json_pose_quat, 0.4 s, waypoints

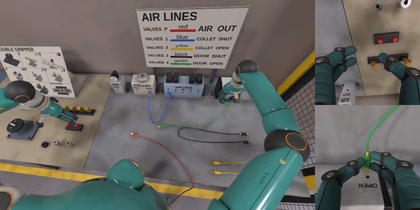R 571 -414 61, 7 2 -100, -7 100 1, 7, tips 0 -13 145, 12 13 147, -12 11 147. L 350 320 156, 8 -1 -100, 16 99 0, 40, tips 0 29 145, 12 -28 147, -12 -28 146. Base. Camera 106 -171 732, 51 14 -85, 13 -99 -8
{"right": {"position": [0.571, -0.414, 0.061], "rotation": [0.035, -0.035, 0.999, 0.006], "gripper": 0.007, "thumb": [0.000, -0.013, 0.145], "index": [0.012, 0.013, 0.147], "middle": [-0.012, 0.011, 0.147]}, "left": {"position": [0.350, 0.320, 0.156], "rotation": [0.039, 0.082, 0.996, -0.002], "gripper": 0.040, "thumb": [0.000, 0.029, 0.145], "index": [0.012, -0.028, 0.147], "middle": [-0.012, -0.028, 0.146]}, "base": [0.000, 0.000, 0.000]}

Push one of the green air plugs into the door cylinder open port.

{"right": {"gripper": 0.000, "thumb": [0.000, -0.006, 0.143], "index": [0.012, 0.007, 0.145], "middle": [-0.012, 0.007, 0.145]}}
